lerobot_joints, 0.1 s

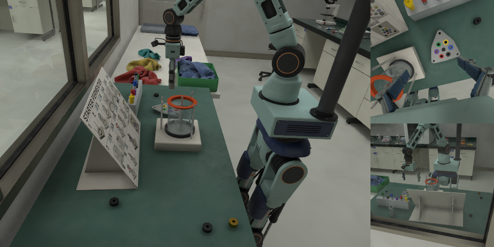R joints 25 29 -6 107 4 47 -31, 434 -229 180, -3 1 -100, -2 -100 -1, 138. Torso joints 458. Base. Camera 451 933 642, -7 -86 -50, -100 4 8
{"j1.pos": 24.7, "j2.pos": 28.6, "j3.pos": -5.9, "j4.pos": 106.7, "j5.pos": 3.6, "j6.pos": 46.7, "j7.pos": -31.1, "grip.pos": 100, "t1.pos": 458.3, "forward.pos": 0.0, "left.pos": 0.0, "turn_left.pos": 0.0}

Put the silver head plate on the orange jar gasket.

{"j1.pos": 28.5, "j2.pos": 34.7, "j3.pos": -5.6, "j4.pos": 103.6, "j5.pos": 4.4, "j6.pos": 42.7, "j7.pos": -35.4, "grip.pos": 100, "t1.pos": 458.3, "forward.pos": 0.0, "left.pos": 0.0, "turn_left.pos": 0.0}
